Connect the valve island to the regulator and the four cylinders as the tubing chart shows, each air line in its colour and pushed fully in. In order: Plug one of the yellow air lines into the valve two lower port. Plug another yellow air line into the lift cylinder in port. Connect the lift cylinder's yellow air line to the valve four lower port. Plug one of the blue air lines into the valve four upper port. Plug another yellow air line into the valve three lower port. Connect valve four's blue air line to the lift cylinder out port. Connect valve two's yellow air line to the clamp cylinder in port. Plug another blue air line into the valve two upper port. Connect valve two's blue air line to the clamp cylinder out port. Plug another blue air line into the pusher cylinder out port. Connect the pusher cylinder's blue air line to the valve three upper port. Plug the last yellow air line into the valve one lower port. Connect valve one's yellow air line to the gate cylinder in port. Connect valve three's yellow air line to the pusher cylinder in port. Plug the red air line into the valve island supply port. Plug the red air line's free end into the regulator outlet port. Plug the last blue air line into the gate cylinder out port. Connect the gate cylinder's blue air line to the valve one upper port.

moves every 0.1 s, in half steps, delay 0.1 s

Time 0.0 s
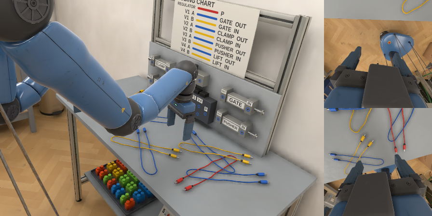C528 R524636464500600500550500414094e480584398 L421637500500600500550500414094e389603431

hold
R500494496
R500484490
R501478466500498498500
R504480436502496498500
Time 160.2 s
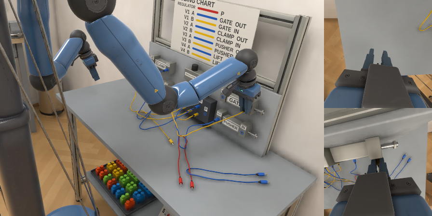C528 R591624489526594521563500423011e507597448 L424645593530594516547500412025e389613509

hold
R496500498500500500513
hold
hold
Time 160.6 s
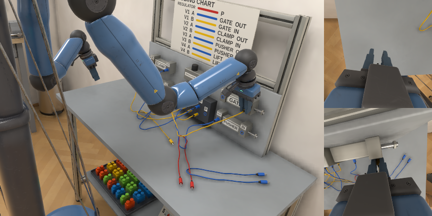C528 R591624489527594522563500423021e506597448 L424645593530594516547500412025e389613509

R498498498
R498494498
R496486496
R488472490500502500500
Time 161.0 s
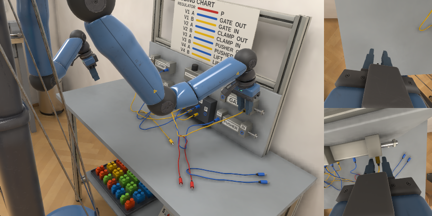C528 R590622488526594521563500423024e506597448 L424645593530594516547500412025e389613509

R477456483500504502500
R463458483500510502505
R450474490500516500500
R436498502500534500500
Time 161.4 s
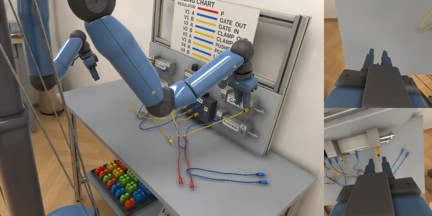C528 R582614485528594520557500418024e503600447 L424645593530594516547500412025e389613509

R420520511500556500500
R407538517498572500500
R403550521498582500500
R405556523500586500500
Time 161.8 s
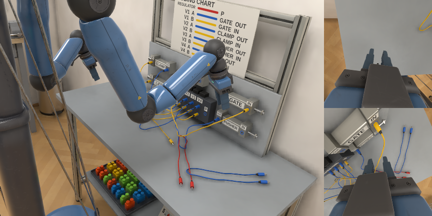C528 R563622489534594502508500400029e486607448 L424645593530594516547500412025e389613509

R405560523502588500500
R407562525506588500500
R409566527510588496500
R413568527514586494500
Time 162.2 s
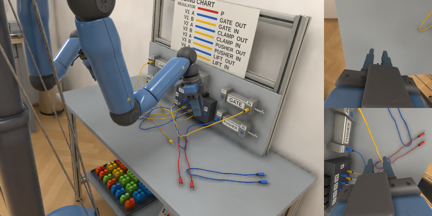C528 R542636495531594484444504417029e475610448 L424645593530594516547500412025e389613509

R417568527516582497500
R427566524512570502500
R443564516502550506500
R462558511496532508500
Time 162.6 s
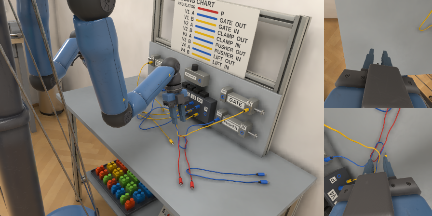C528 R526651499520595476410508456029e471610448 L424645593530594516547500412025e389613509

R478548505492518510500
R488536500490508510500
R494524500494504506500
R498514500
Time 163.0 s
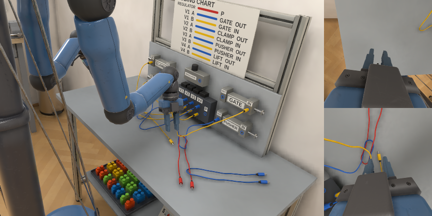C528 R522660500512594468406500465029e473609451 L424645593530594516547500412025e389613509

hold
hold
hold
hold
R500510498
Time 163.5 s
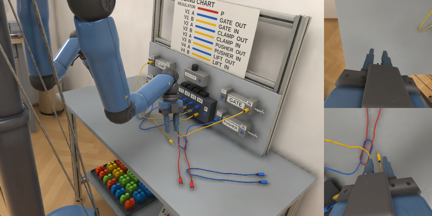C528 R522660500512594468406500465029e473609451 L424645593530594516547500412025e389613509

R500522498498500500500
R500534498
R500542500500498500500
R500540500
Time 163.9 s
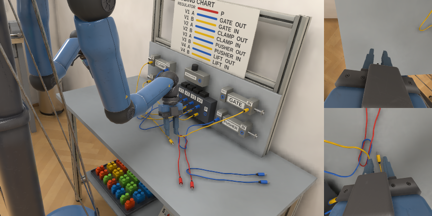C528 R522666500512594468406500465029e473609451 L424645593530594516547500412025e389613509

R500532500
R500520500
R498512500
hold
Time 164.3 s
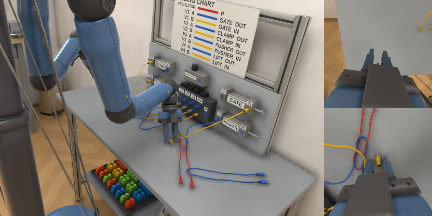C528 R522673500512594468407500464029e473609451 L424645593530594516547500412025e389613509

hold
R500502500500500502471
hold
R500502500500500500500
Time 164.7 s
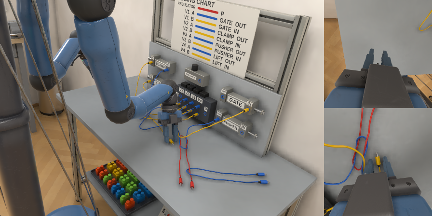C528 R522673500512594468407499464029e473609452 L424645593531594516547500412025e389613509

hold
hold
hold
hold
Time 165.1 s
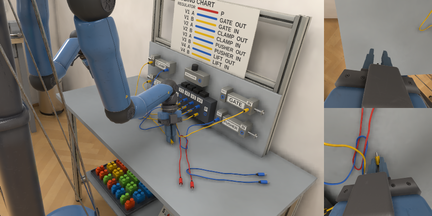C528 R523673500512594468407500464011e473609452 L424645593530594516547500412025e389613509

hold
R498490498
R498476496
R500460492500494500500
R501448482500486500500
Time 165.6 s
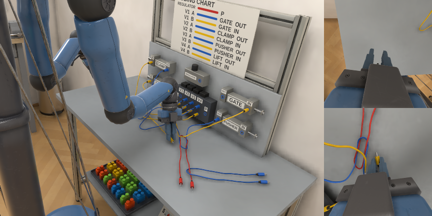C528 R522668499513594468407500462011e472610450 L424645593530594516547500412025e389613509

R505444462498468500500
R518446443498450500500
R532454429500430500500
R545464423500416500500
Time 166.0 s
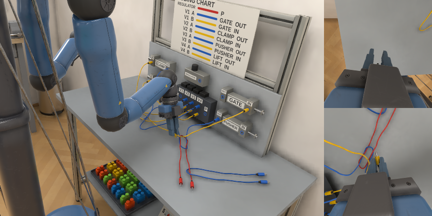C528 R526656488523594476428500431011e466612438 L424645593531594516547500412025e389613509

R554474428504414502500
R560482436510418504500
R562488450520422507500
R563492460528424511500
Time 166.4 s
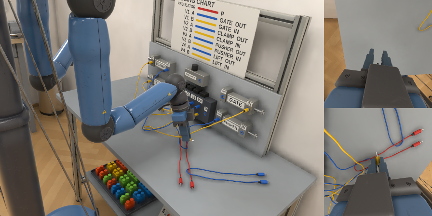C528 R539652474527596502482507402011e459613429 L424645593531594516547500412025e389613509

R569496470534422511500
R577496480540422507500
R582496493546428506500
R588496507548436504500
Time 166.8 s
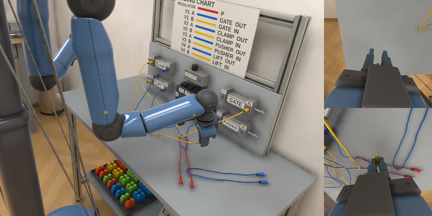C528 R555651469508590542537537414011e473612431 L424645593531594516547500412025e389613509

R589496521542454505500
R589498537532476509500
R581500547520490507500
R568502550508498502500
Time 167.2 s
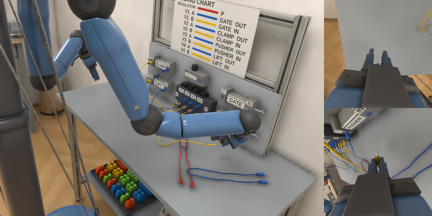C528 R575651476491576564551559437011e501603432 L424645593530594516547500412025e389613509

R555502546
R541502539
R527502527
R516500515
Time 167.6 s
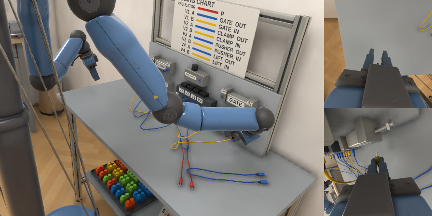C528 R585651485491576565551559438011e512596436 L424645593530594516547500412025e389613509

R508500506
R504500504
R502500504
hold
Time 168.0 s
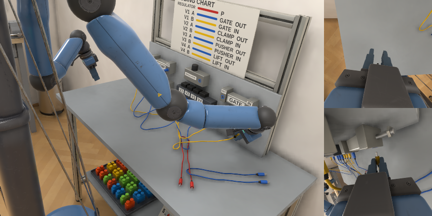C528 R586651486491576564551559437011e513594437 L424645593530594516547500412025e389613509

hold
hold
R506496504
R510496508
R510496508
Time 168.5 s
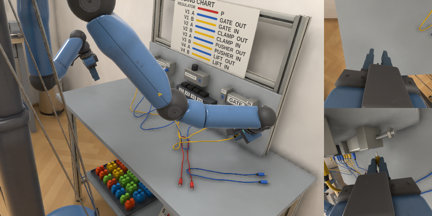C528 R587651486491576564551559437011e515593437 L424645593530594516547500412025e389613509

R508500506
R508498506
R506498506
R506500504
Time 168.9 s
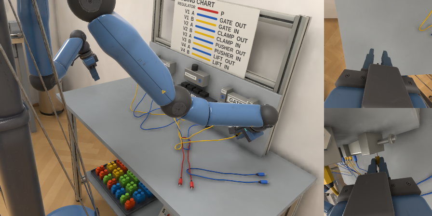C528 R589651488491576564551559437011e517592438 L424645593530594516547500412025e389613509

R506500504
R506500504
hold
hold
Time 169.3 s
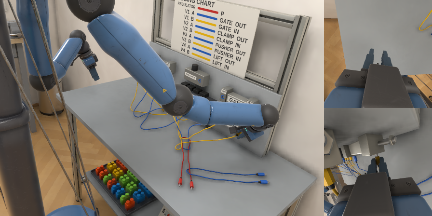C528 R589651488491576564551559437011e517591438 L424645593531594516547500412025e389613509

R506500504
R508500506
R510500508
R512500510
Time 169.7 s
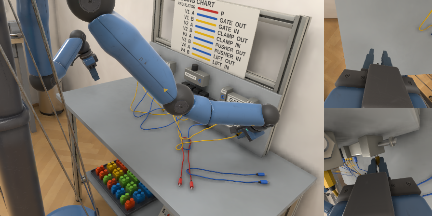C528 R590651489491576564551559437011e519590439 L424645593531594516547500412025e389613509

R516500513
R518500515
R521500517
hold
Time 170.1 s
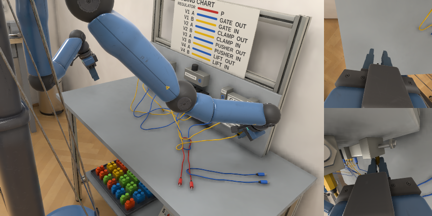C528 R591651489490576564551559437012e521587439 L424644592531594517547500412025e389613509

R514500510
R510500506
R506500504
R502500502
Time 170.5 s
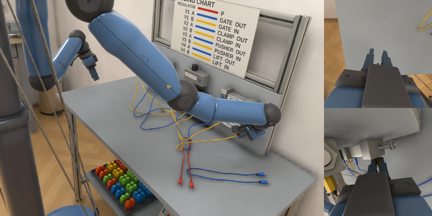C528 R591651489490576564551559437011e520588439 L424644593531594517547500412025e389613509

R500500500
R498500500
hold
hold
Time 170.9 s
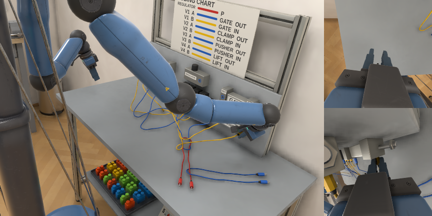C528 R591651489491576564551559437011e519590439 L424645593530594516547500412025e389613509

hold
R498498500500500500514
hold
hold
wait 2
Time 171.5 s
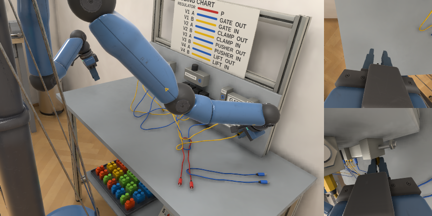C528 R591651489491576564551559437023e518590439 L424645593530594516547500412025e389613509

R500500498
R500498496
R502490490
R503484482
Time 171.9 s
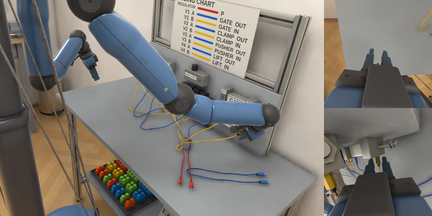C528 R591650489491576564551559437025e518590438 L424645593530594516547500412025e389613509

R501478476
R499468474500502500504
R501452476498508500500
R503440478496520498500
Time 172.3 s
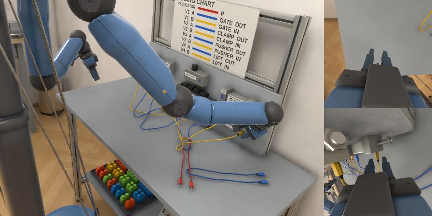C528 R591644483493576564550558436026e516593436 L424645593530594516547500412025e389613509

R505430474492538496500
R503428464488552494500
R494446452486558494500
R480474441484562495500
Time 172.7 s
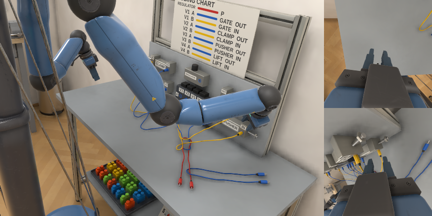C528 R592629476515581557529551419029e503601434 L424645593530594516547500412025e389613509

R462504435482572499500
R444526432480582501500
R432540434478586503500
R424546437476590507500
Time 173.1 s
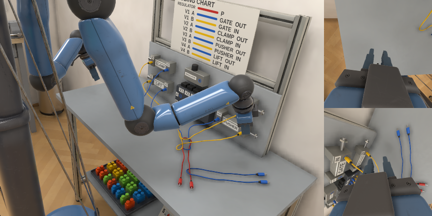C528 R582631461540587528479538410029e482610433 L424645593530594516547500412025e389613509

R416548443478590511500
R412550449481590515500
R407550455483592517500
R403550459485590520500
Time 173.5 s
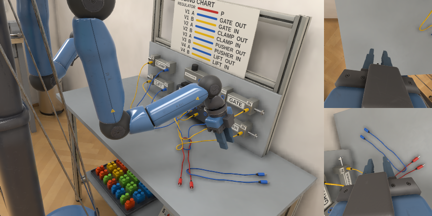C528 R566640451539592491428524435029e471612433 L424645593530594516547500412025e389613509

R401550465489588522500
R403546473495582520500
R413542479502564512500
R424538484504544506500
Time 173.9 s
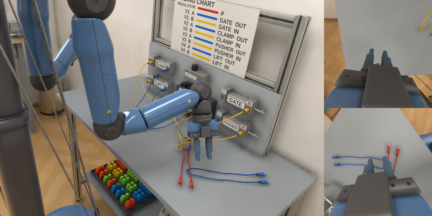C528 R542652442507594467400507499029e464613431 L424645593530594516547500412025e389613509

R438532488502526504500
R456526493500514506500
R476522495500506506500
R488516498500502506500
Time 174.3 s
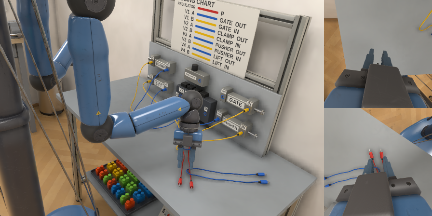C528 R530658440498594467402503517029e458613429 L424645593531594516547500412025e389613509

hold
R500502500
hold
hold
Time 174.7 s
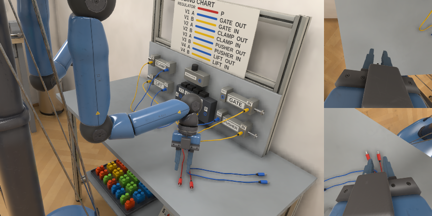C528 R529660440495594467402501518029e458613429 L424645593530594516547500412025e389613509

R500510500
R500522500498498502500
R500534500
R500544500498498502500
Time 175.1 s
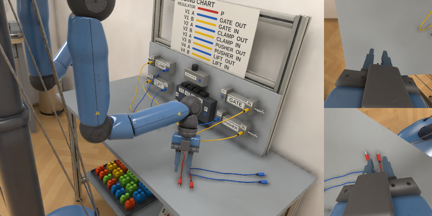C528 R529664440495594466401501517029e458613429 L424645593530594516547500412025e389613509

R498542500
R498532500
R500520500
R500512500
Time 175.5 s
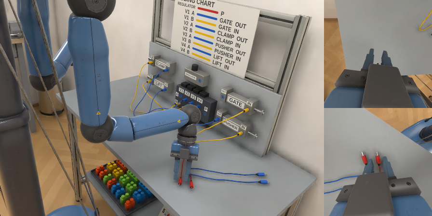C528 R529672440494594466401500516029e459613429 L424645593530594516547500412025e389613509

hold
R500502500500500500470
hold
hold
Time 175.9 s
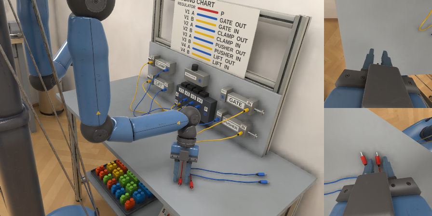C528 R529673440494594466401500516030e459613429 L424645593531594516547500412025e389613509

hold
hold
hold
hold
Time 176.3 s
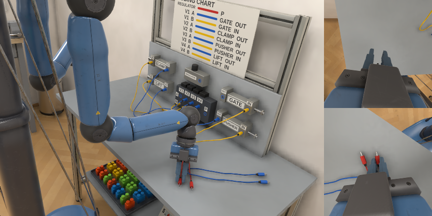C528 R529673440494594466401500516011e459613429 L424645593531594516547500412025e389613509

hold
R502490498
R500470498
R500440500502492498500
R504414502502482494500
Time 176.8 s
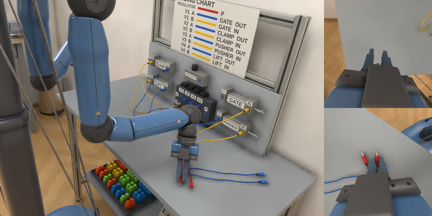C528 R529668440495594466401500515011e458613428 L424645593530594516547500412025e389613509

R508396508504464486500
R513388518507446478500
R517398533503436478500
R518414547499432482500
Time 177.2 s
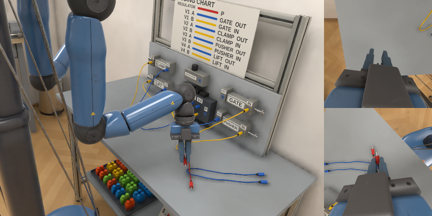C528 R531645443517594472402513483011e452613425 L424645593530594516547500412025e389613509

R524434569496428490500
R527452589492424496500
R531472607486418506500
R530490621482412513500
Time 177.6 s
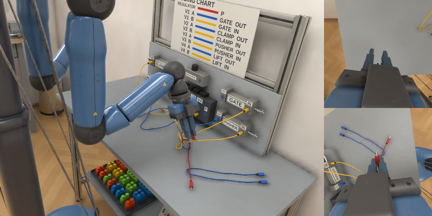C528 R536632459536592483428516433011e459613429 L424645593530594516547500412025e389613509

R530504627482410513500
R530516627486410512500
R530524627492408508500
R530530625500408502500
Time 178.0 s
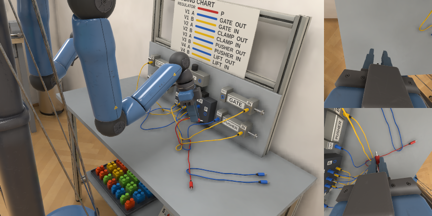C528 R543634488535594496488500401011e471611441 L424645593530594516547500412025e389613509

R530536621502412500500
R528542615502418500500
R525548599502438500500
R521550579502458500500
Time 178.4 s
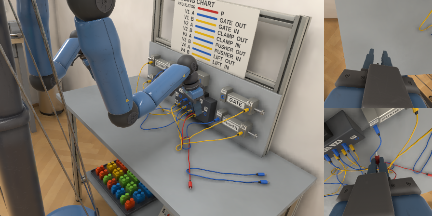C528 R550642514530594517550499413011e479608450 L424645593530594516547500412025e389613509

R518548553502476500500
R515544531502490500500
R510530514502496500500
R506514504
